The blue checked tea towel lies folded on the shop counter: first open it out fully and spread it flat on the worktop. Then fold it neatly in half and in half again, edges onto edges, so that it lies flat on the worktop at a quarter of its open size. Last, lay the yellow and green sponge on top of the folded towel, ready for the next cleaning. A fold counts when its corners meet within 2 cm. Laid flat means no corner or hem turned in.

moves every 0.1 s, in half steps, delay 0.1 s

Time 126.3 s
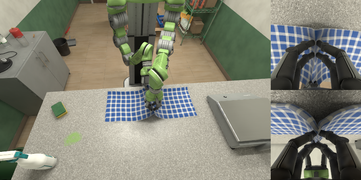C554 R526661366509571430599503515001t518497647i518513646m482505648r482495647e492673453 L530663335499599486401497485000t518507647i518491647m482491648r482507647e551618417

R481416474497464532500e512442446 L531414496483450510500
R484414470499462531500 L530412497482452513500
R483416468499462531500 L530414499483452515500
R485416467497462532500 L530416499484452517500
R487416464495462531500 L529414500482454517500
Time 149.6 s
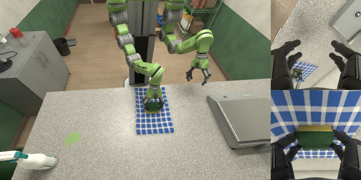C554 R533676342502596471600500508075t518452646i518543647m482542647r482456647e501651422 L604651376511592462568465436074t519545647i518455647m482455647r482545647e581645456

Rt500484500i500522500m500523500r500479500
Rt500486499i500519498m500520498r500481498
Rt500493499i500510498m500511498r500489498
Rr500496499
hold
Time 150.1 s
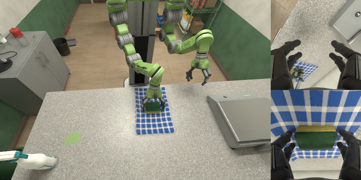C554 R532676342502596471600500508117t518433647i518567647m482567647r482433647e501651422 L604651376511592462568465436074t519545647i518455647m482455647r482545647e581645456

Rr500501500
Rm500499500
hold
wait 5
R497490504
R497464508
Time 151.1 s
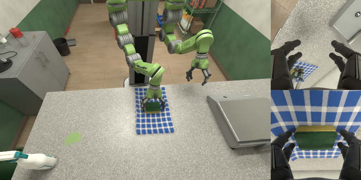C554 R532676342502596471600500508118t518433646i518567647m482567646r482433647e501651422 L604651376511592462568465436074t519545647i518455647m482455647r482545647e581645456

R495436513
R489422514498500501500
R474424519497500504500
R445426528497500504500
R418434537497500504500
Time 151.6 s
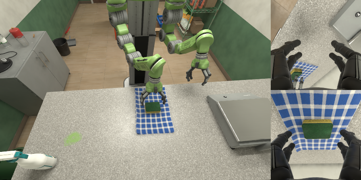C554 R530662344501595469600501508118t518433646i518567647m482567646r482433647e502646421 L604651376511592462568465436074t519545647i518455647m482455647r482545647e581645456

R395448540495500504500
R384464544495500504500
R379478544497502504500
R379486544498502505500
R378494542496502506500
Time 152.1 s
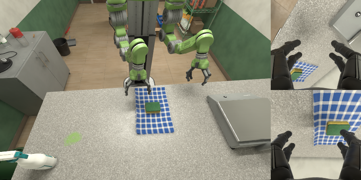C554 R505650354499594465600504508118t518433646i518568647m482567646r482433647e488642431 L604651376511592462568465435074t519545647i518455647m482455647r482545647e581645456

R378500542496502506500
R376504543496502506500
R382506540498500505500
R401506533498500505500
R428506525
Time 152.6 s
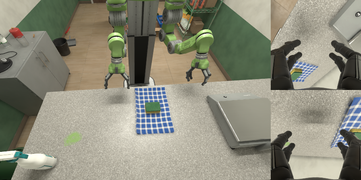C554 R477649363495592461599508507118t518433646i518568647m482567646r482433647e474645444 L604651376511592462568465435074t519545647i518455647m482455647r482545647e581645455

R460504514499502503500
hold
hold
hold
hold
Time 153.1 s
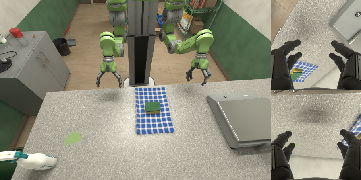C554 R464650367494592460599510506118t518433646i518568647m482567646r482433647e471647446 L604651376511592462568465436074t519545647i518455647m482455647r482545647e581645455

hold
hold
R502500504
hold
R501498502
hold
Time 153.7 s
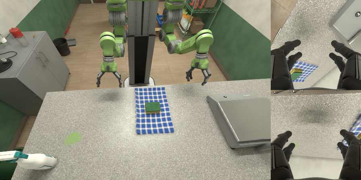C554 R464650367493592460599510506118t518433646i518568647m482567646r482433647e471647447 L604651376511592462568465436074t519545647i518455647m482455647r482545647e581645455

hold
hold
hold
hold
hold
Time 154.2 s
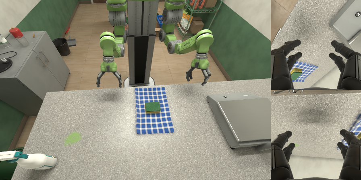C554 R464650367493592460599510506118t518433646i518568647m482567646r482433647e471647446 L604651376511592462568465436074t519545647i518455647m482455647r482545647e581645455

hold
hold
hold
hold
hold
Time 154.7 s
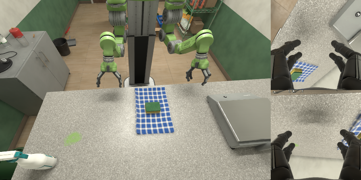C554 R464650367493592460599510506118t518433646i518568647m482567646r482433647e471647446 L604651376511592462568465436074t519545647i518455647m482455647r482545647e581645455

done
